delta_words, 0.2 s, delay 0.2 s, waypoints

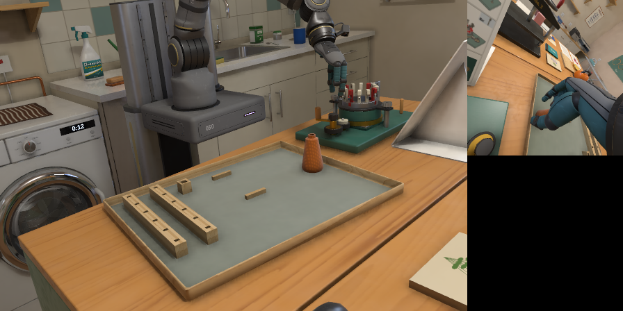R 223 241 994, 0 100 0, 16 0 -99, 22, tips 12 15 105, 13 63 106, 5 37 62. Base. Camera 1264, -3 36 93, 100 9 0

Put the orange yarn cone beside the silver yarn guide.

R left 66 down 32 near 85 cw 12 open 1t500500500i500500500m499500499 B500501500
